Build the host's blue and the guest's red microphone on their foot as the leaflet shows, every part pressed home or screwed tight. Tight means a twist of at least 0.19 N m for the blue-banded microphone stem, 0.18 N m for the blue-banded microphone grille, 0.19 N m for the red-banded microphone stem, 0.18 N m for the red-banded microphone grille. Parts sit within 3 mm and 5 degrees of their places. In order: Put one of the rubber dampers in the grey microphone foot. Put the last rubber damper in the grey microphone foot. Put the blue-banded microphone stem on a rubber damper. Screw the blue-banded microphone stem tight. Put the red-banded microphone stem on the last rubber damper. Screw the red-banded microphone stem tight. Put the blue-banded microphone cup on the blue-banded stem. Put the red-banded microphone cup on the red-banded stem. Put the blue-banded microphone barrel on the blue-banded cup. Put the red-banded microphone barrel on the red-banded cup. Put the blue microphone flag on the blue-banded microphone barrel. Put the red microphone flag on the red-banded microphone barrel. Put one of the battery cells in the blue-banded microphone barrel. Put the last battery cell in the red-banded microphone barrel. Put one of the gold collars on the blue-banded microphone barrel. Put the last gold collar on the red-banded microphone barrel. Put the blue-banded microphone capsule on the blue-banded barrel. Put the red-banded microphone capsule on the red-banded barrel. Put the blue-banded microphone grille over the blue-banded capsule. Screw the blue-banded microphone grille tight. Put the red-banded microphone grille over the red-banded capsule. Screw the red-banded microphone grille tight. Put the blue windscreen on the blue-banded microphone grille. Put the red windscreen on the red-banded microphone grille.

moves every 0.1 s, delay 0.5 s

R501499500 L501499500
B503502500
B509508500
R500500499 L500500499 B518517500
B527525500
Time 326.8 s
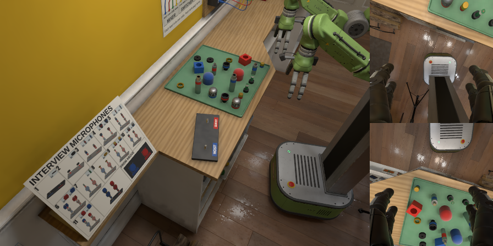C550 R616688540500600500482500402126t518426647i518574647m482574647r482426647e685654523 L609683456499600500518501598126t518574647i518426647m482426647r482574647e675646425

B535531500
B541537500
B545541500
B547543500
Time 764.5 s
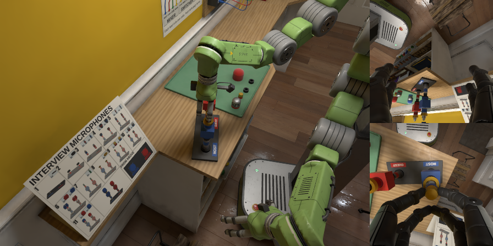C550 R517678411500600500490500400016t518485646i518517646m482505645r482495645e580637450 L546696321483587546407501464126t518574647i518426647m482426647r482574647e599648358

R501500501
R501501501
R502502501
R502502501
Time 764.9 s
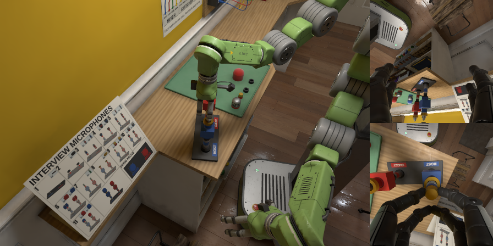C550 R517678411500600500490500400016t518485646i518517646m482505645r482495645e580637451 L546696321483587546407500464126t518574647i518426647m482426647r482574647e599648358

R502502501
R501501501
R501501501
R501501501
R502501501
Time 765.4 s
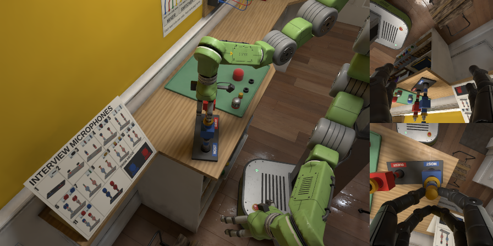C550 R517679411500600500490500400016t518485646i518517646m482505645r482495645e580637451 L546696321483587546407500464126t518574647i518426647m482426647r482574647e599648358

R502501501
hold
R501501501
R501501501
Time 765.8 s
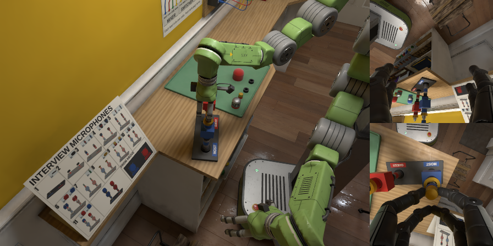C550 R517680411500600500490500400016t518485646i518517646m482505645r482495645e580637451 L546696321483587546407500464126t518574647i518426647m482426647r482574647e599648358

R501502501
R501502501
R502501501
R502501501
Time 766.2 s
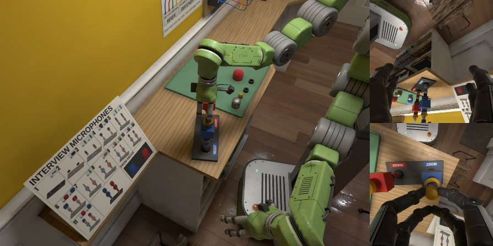C550 R517680411500600500490500400016t518485646i518517646m482505645r482495645e581638451 L546696321483587546407500464126t518574647i518426647m482426647r482574647e599648358

hold
R502502501
hold
R501502501
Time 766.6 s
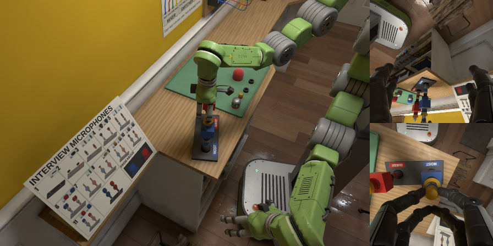C550 R517681411500600500490500400016t518485646i518517646m482505645r482495645e581638451 L546696321483587546407500464126t518574647i518426647m482426647r482574647e599648358

R501503501
hold
R501504502
hold
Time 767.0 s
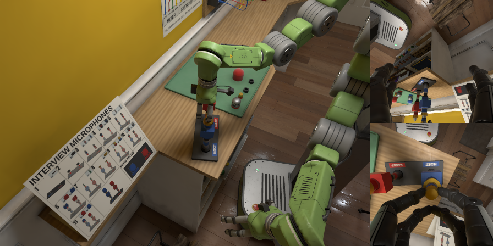C550 R517682411500600500490500400016t518485646i518517646m482505645r482495645e581638451 L547696321483587546407500464126t518574647i518426647m482426647r482574647e599648358

R501499501
hold
hold
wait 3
R502499501
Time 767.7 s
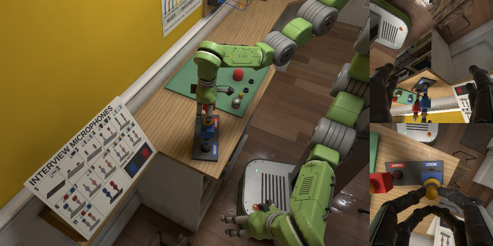C550 R517682411501600500490500400016t518485646i518517646m482505645r482495645e580638451 L546696321483587546407500464126t518574647i518426647m482426647r482574647e599648358

R502498501
R501497501
R501496501
hold
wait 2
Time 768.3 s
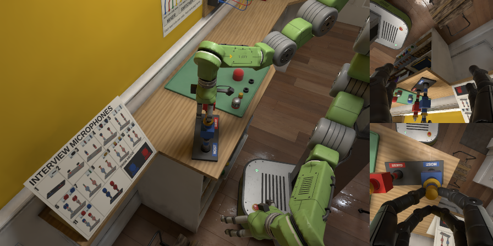C550 R517682411501600500490500400016t518485646i518517646m482505645r482495645e581638451 L546696321483587546407500464126t518574647i518426647m482426647r482574647e599648358

hold
hold
R502499501
hold
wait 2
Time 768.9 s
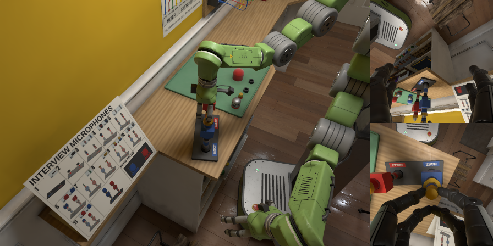C550 R517682411500600500490500400016t518485646i518517646m482505645r482495645e581638451 L546696321483587546407501464126t518574647i518426647m482426647r482574647e599647358

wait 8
Rt500516493i500477491m500479488r500521488
Rt500506497i500491497m500492496r500508496
Rt500499500i500501500m500501500r500499500
Rt500499500m500501500r500499500
Rt500499500i500501500m500501500r500499500
Rt500498500i500502500m500502500r500498500
Rt500495500i500505500m500506500r500494500
Rt500489500i500511500m500517500r500483500
Rt500491500i500509500m500517501r500483501
Rt500496500i500505500
Ri500499500
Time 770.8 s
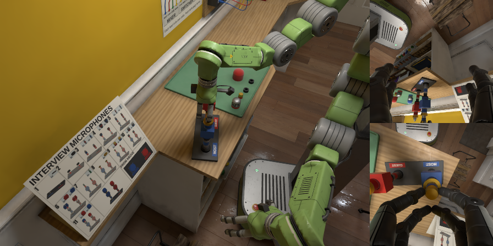C550 R517681411500600500490500400022t518482646i518520646m482507646r482492646e581638451 L546696321483587546407500464126t518574647i518426647m482426647r482574647e599648358

Ri500497500m500503500
hold
Rr500499500
hold
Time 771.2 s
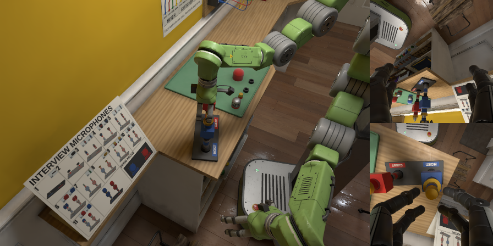C550 R517681411500600500490500400041t518473646i518529646m482523646r482476647e581638451 L546696321483587546407500464126t518574647i518426647m482426647r482574647e599648358

hold
R501494501
R501489501
R501483501
R502480502
R507481509500497500500
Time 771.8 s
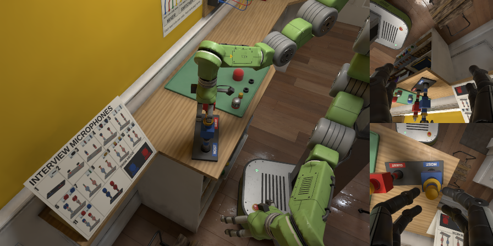C550 R517682411500600500490500400037t518473646i518526646m482526646r482474647e581638451 L546696321483587546407500464126t518574647i518426647m482426647r482574647e599648358

R513484517500494500500
R520491527500490500500
R526499535501487500500
R529503539501484499500
